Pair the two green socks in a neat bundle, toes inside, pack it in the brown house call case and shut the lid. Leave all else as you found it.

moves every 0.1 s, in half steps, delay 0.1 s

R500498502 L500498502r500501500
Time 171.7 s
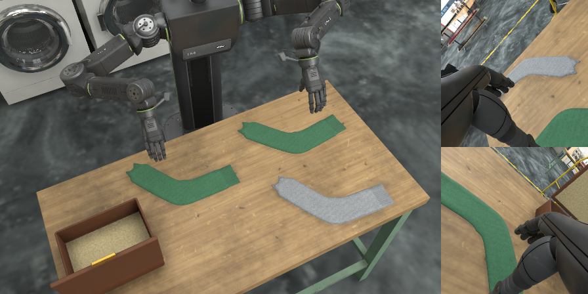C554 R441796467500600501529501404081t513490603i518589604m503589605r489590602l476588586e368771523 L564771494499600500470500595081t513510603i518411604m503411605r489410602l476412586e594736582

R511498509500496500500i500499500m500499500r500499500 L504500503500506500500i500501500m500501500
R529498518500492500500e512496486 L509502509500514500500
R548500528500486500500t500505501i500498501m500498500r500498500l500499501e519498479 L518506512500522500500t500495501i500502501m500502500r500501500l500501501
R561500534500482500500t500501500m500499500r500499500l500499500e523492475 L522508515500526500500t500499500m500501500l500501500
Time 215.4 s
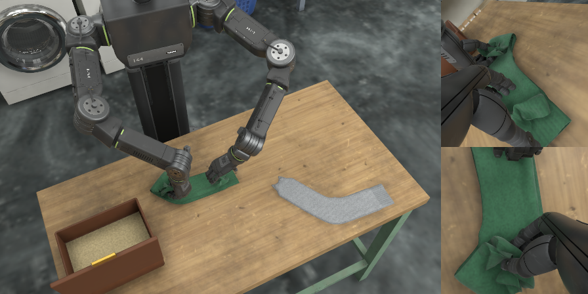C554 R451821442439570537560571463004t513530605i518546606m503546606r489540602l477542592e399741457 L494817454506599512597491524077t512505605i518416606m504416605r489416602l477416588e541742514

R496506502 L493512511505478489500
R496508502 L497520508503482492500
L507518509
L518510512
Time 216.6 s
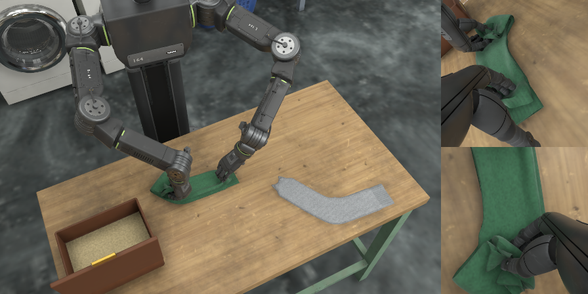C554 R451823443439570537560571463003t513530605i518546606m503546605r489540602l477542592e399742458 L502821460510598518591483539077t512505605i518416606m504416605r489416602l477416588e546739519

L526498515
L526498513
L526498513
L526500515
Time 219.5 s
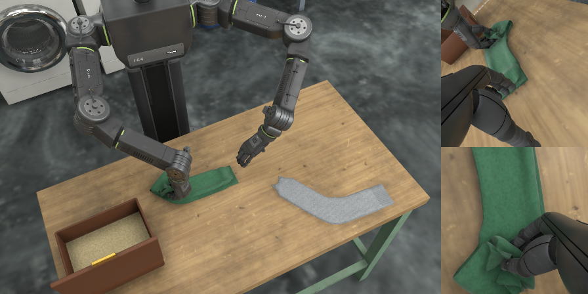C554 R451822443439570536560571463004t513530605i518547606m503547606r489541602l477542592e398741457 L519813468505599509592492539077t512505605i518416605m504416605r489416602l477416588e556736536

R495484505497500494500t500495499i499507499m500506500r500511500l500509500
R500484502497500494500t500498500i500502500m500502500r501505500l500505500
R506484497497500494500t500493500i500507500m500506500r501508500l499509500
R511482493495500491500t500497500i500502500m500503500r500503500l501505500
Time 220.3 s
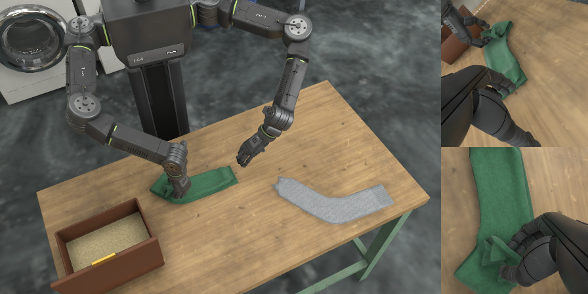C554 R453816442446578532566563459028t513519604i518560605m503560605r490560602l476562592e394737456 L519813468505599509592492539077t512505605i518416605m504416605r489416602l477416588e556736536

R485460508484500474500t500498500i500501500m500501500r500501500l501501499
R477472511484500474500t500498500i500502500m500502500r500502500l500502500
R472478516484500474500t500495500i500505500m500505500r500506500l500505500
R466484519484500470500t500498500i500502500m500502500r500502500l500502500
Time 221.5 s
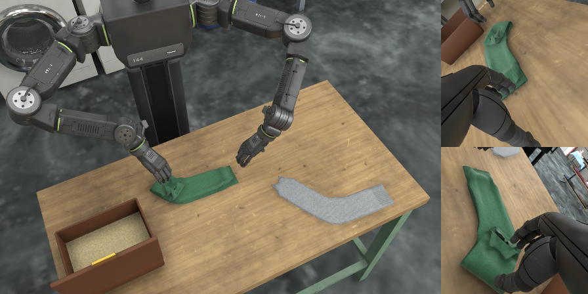C554 R440808449500600500585500448048t512509605i518570605m504569605r489570602l477572592e349737463 L519812468505599509592492539077t512505605i518416605m504416605r489416602l477416588e556736536

R481510512492498483500
hold
R498500502498500498500
hold
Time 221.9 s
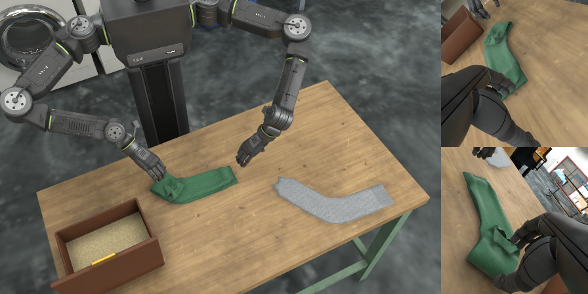C554 R437810451512599493585487449048t512509605i518570605m504569605r489570602l477572592e341742469 L519812468505599509592492539077t512505605i518416605m504416605r489416602l477416588e556736536

hold
R498500502
R496498502t500498500i500501500m500502500r500501500l500501500 L496498501t500499500i500501500m500501500r500501500l500501500
R484490500500504500500 L481492494500506498500t500496501i500502500e494492483
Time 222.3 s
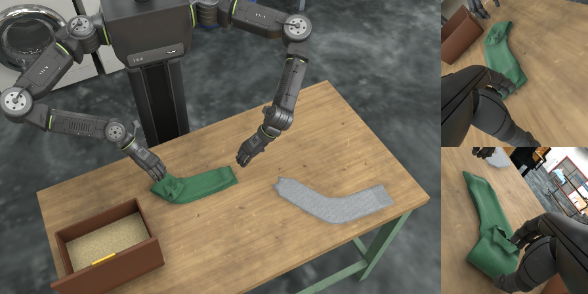C554 R437810451511599493585487448048t512509605i518570605m504570605r489570602l476572592e341743469 L519813468505599509592492539077t512505605i518416605m504416605r489416602l477416588e556736536

R469480498500510500500t500498500i500503500m500503500r500502500l500502500 L460484485498514498500t500499500m500502500r500502500e488490467
R453472498502516500500t500498500r500502500l501501500 L439478478498520498500t500499500m500501500r500502500l500501501e479490450
R443468499502518502500t500497500i500503500m500502500r500503500l501502500 L426474473498524498500t500495501i500502501m500502501r500504500l500503502e475492445
R439466498502520502500t500497500i500503500m500502500r500503500l500503499 L418474472500528498500t500498499i500503500m500504500e467492436
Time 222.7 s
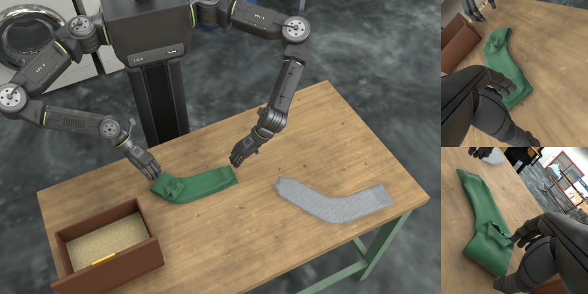C554 R431807451511599493581487443053t512507605i518572605m504573605r489572602l477574592e337741471 L512810465507599508594491532072t513503605i518418606m504418605r489418602l477417589e554735532

R437466498502522504500t500497500m500503500r500503500 L412476471500530498500t500498499m500505500r500505500l500503501
R436468500502524504500t500497500i500503500m500503500r500503500l500503499 L405482470500534498500i500502499m500504500l500503501
R434470501502524504500t500497500m500503500r500503500 L399486467498536498500t500497500i500503500m500505500r500505500l500503501
R429474499502524504500t500496500i500504500m500504500r500504500l500505498 L391492468500538498500t500495500i500504500m500504500l500503501e433506416
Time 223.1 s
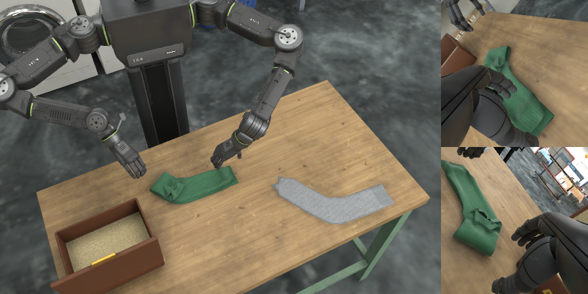C554 R420801450508599493573489432060t512503605i518576605m503576605r489576602l477576591e329737478 L496806459510599506599490513065t513500604i518422605m504423605r489424602l477422590e548734521

R429478499504524503500l500503499 L385496469500540498500t500495500i500505500m500505500r500505500l500505501e422506415
R429480499505524505500t500496500i500504500m500504500r500503500l500503499 L381500471499542496500t500496500m500505500r500504500e413506417
R434482501505524505500r500503500l500503499 L382502475499542496500t500496500i500504500m500505500r500505500l500505500e405512422
R440484502504522503500t500497500i500503500m500503500r500503500l500503499 L384502479499540496500t500495500i500505500m500504500e400514428
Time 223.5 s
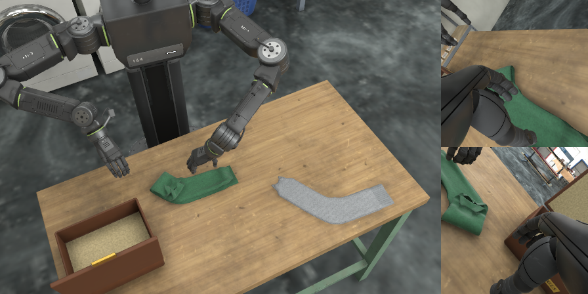C554 R407797450505600494562493422070t512498605i518581605m503580605r489580602l477581590e321735488 L476806453513599504599488489054t513494605i518427605m504429605r489429602l477428592e535735506

R448486503502520504500t500497500i500503500m500503500r500503500l500503499 L389504482500538498500m500504500r500504500l500504500e399516438
R458490503502516502500 L395508487500534498500t500496500i500505500e403518450
R468494504500512502500t500498500i500502500m500502500r500502500l500502499 L402514491500530500500t500496500i500505500m500503500r500503500l500503500e406522460
R474496505500508500500 L411520497500526500500t500496500e411526467
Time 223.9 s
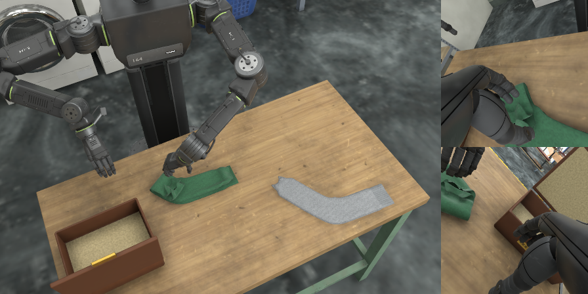C554 R398795450503600496553495415076t512495605i518584605m503583605r489584602l477583588e316733496 L457807450515599501593486467043t513489605i518433605m504434605r489434602l477432592e517737495

R481496507500508500500m500502500r500502500l500501499 L418528503502522502500t500496500m500502500r500502500l500502500e416528477
R487498508m500501500 L428528507502518502500t500499500i500502500m500502500e425530483
R491498505500504502500 L439528508502514502500t500497500i500502500r500501500e436532492
Rl500499501 L463518507t501492499i500505499m500503499e459526495
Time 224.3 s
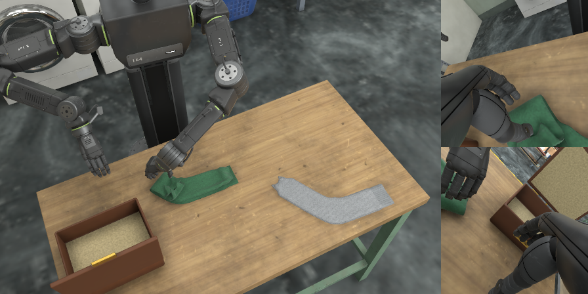C554 R395795451503600496549495413079t512494605i518585605m503585605r489586602l477584587e314733500 L442812450515599501588488454037t513486605i517437605m504436605r489436602l477434592e502742490

R499498504 L482508504498504500500t500499500i501500500m499500500
Rl500500501 L496500502i500498500m500499500
Rl500501500
Li500499500
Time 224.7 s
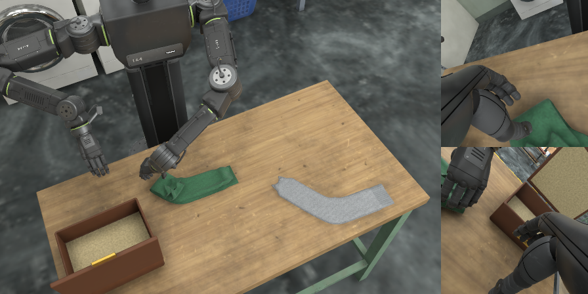C554 R394795451502600496549495413079t512494605i518585605m503585605r489586602l477583588e313732500 L438814450515599500587487452034t513484604i518437605m503437605r489436602l477434592e498745489

hold
hold
R502500502 L504500503
R504498501
hold
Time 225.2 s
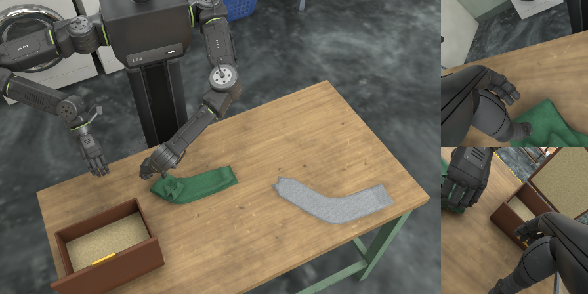C554 R394795451502600496549495413079t512494605i518585605m503585605r489586602l477585587e313732500 L439814450515599500587487452035t513484605i518437605m504436605r489436602l477434592e498745489

hold
L502498502
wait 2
L500512502
L500528502e489534506
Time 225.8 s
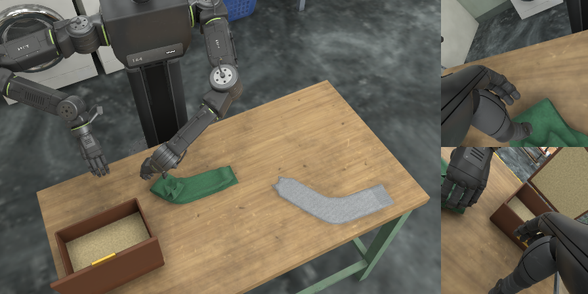C554 R394795451502600496549495413079t512494605i518585605m503585605r489586602l477585587e314732500 L439814450515599500587487452035t513484605i518437605m504436605r489436602l477434592e498745489

L501538504e487548508
L501538504e487550510
L501534504
L500526502500500500500
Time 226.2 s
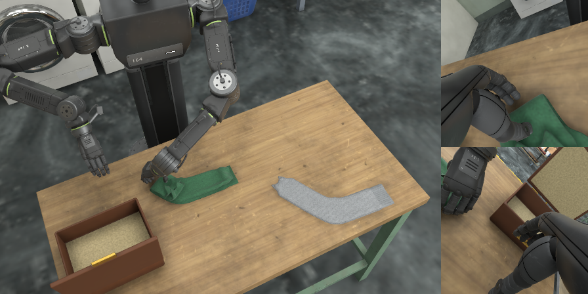C554 R394795451502600496549495413079t512494605i518585605m503585605r489586602l477585587e314733500 L439820450515599501587488452035t513484605i518437605m504436605r489436602l477434592e497751491

L500518502
L502510502t500497500i500503500m500503500r500503500l500503500
L504504501498500498500i500501500m500501500r500506500l500506500
R502500504 L506500499498500496500t500492499i500504500m500502500
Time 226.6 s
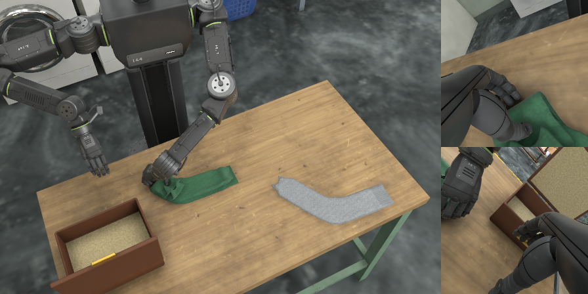C554 R394795451502600496549495413079t512494605i518585605m503585605r489586602l477585587e314733500 L439824450515599501587488452033t513484605i518438605m504438605r489438602l477436592e495754491

L508500499495500493500t500496500i500504500m500504500l500504500
L508500499495500493500t500496500i500505500m500505500r500505500l500505500
L508500499495500491500t500496500i500505500m500505500r500505500
R500498502 L508500499494500489500t499496500i500505500m500505500r500505500l500505500
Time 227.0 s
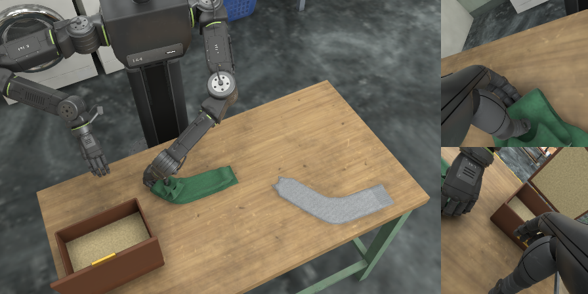C554 R395795451502600496549495413079t512494605i518585605m503585605r489586602l477585587e314733500 L440824449519598498586483452023t513478604i518443605m504442605r489444602l477443592e495754491

L508500499t499496500i500505500m500505500r500505500l500504500
L508498499t500497500i500505500m500505500
Lt500496500m500504500
Lt500497499m500501499r500504500l500504500
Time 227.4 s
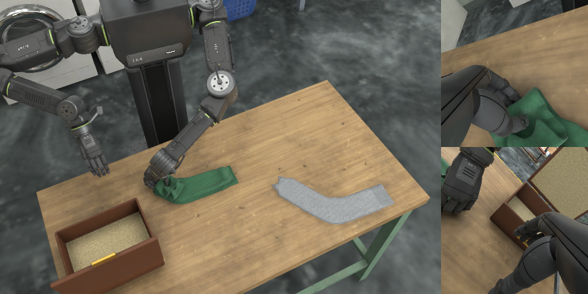C554 R394795451502600496549495413079t512494605i518585605m503585605r489586602l477585587e314733500 L441823449523597496585478453013t513474604i518448606m504448605r489449602l477447592e495752491

Lt500491497i499505498m500503498r500505500l500505500
Lt501486495i499508497m500504498l500505500
Lt501487496
hold
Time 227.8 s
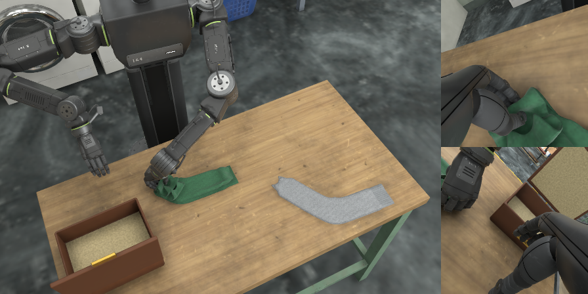C554 R394795451502600496549495413079t512494605i518585605m503585605r489586602l477585587e314733500 L441823449523597496585478453005t513469603i517452604m504451604r489454603l477453592e495752491

hold
Lr500501500
Li500507498
hold
Lm500503500r500502499
Lt501489496l500501500
hold
Li500507498m500503499
hold
L502494504498500502500t501488496i499508497
L504484503497500504500m500504499r500502500l500501500
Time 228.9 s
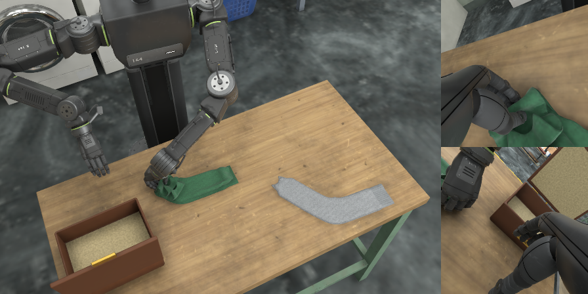C554 R394795451502600496549495413079t512494605i518585605m503585605r489586602l477585587e314733500 L441823449523597496585478453004t513469603i518452605m503451605r489455602l477454592e495752491

L506474503495498509500
L510466503494496513500
L512460502492494517500
L518456502490490519500
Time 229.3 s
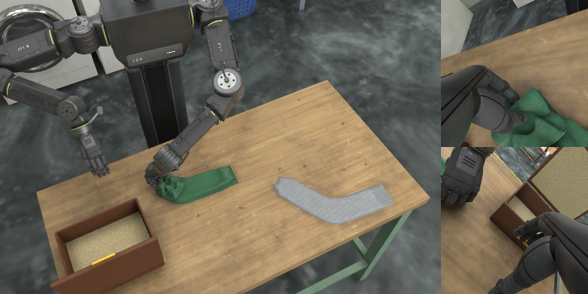C554 R394795451502600496549495413079t512494605i518585605m503585605r489586602l477585587e314733500 L442819449518598493587481455004t513469604i517452605m503452605r489456602l476455592e500751491

L525456503491486521500
L531456502491482525500
L534460502491480527500
L536466501493478527500
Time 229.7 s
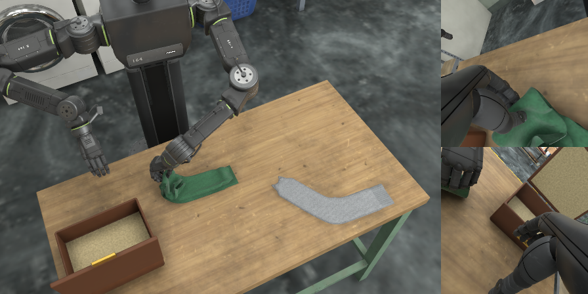C554 R394795451502600496549495413079t512494605i518585605m503585605r489586602l477585587e313733500 L446812448505599489593491463004t513469604i517452605m503452605r489456602l477455592e512749495

L538474501495476525500
L536480501497474523500
L536486501497474523500
L537488503497476521500
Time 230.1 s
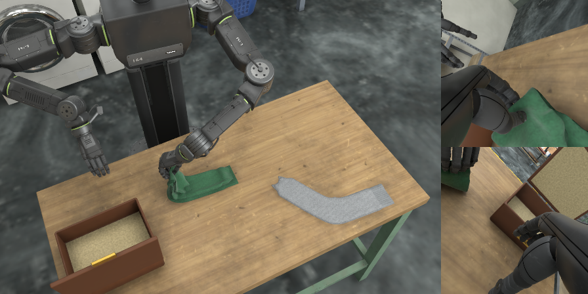C554 R394795451502600496549495413079t512494605i518585605m503585605r489586602l477585587e313733500 L452807448492599485597504477004t513469604i517452605m503452605r489456602l477455592e524751501

L537490503497476521500
L535494504498478518500
L531496502498480516500
L527498503500482512500i500508497
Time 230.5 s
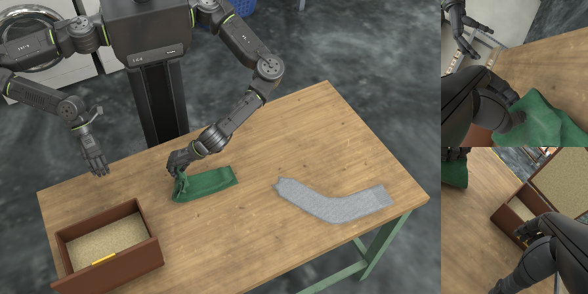C554 R394795451502600496549495413079t512494605i518585605m503585605r489586602l477585587e313733500 L458806448483597482598515491004t513468603i517452605m503452605r489456602l477455592e532754508

L520496501499486510500
L512498502
hold
hold
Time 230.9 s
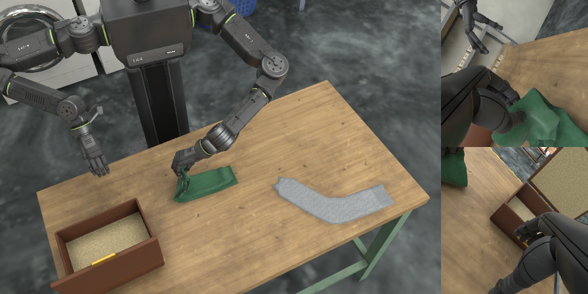C554 R394795451502600496549495413079t512494605i518585605m503585605r489586602l477585587e313733500 L461805448479596480598521499004t513468603i517452605m503452605r489456602l477455592e536755513

hold
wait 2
L508500501501494504500
L516500502499488508500
L525504503500482512500
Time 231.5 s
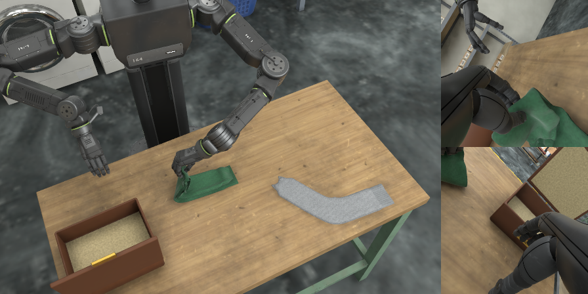C554 R394795451502600496549495413079t512494605i518585605m503585605r489586602l477585587e313733500 L461806448479596480598522500004t513468603i517452605m503452605r489456602l477455592e536756513

L529506502500480516500
L534510502502476518500
L534516502503476522500
L536520501503476524500
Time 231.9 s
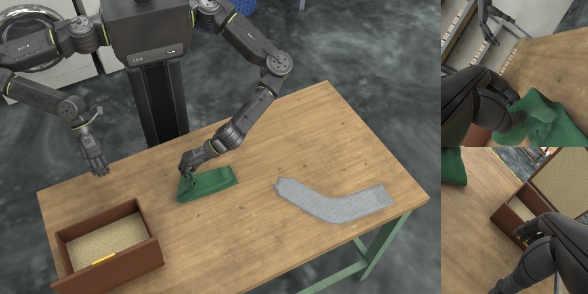C554 R394795451502600496549495413079t512494605i518585605m503585605r489586602l477585587e313733500 L466807448472593478594531513004t512468603i517452605m503452605r489456602l477455592e539758519

L536524499503476526500
L536530499503478526500
L536536501506482528500
L531538502505486526500
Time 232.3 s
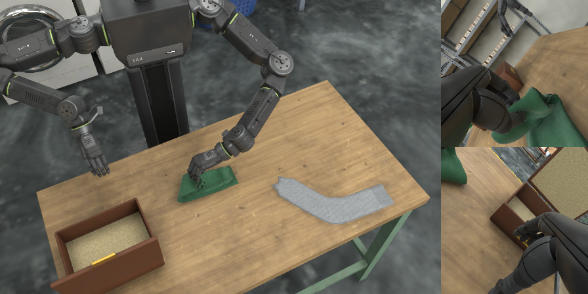C554 R394795451502600496549495413079t512494605i518585605m503585605r489586602l477585587e313733500 L472811448462589475586544526004t512468603i517452605m503452605r489456602l477455592e541765526

L525538503505490526500e482540518
L516536500505494522500e479534509
L512532500504498518500
L508522501
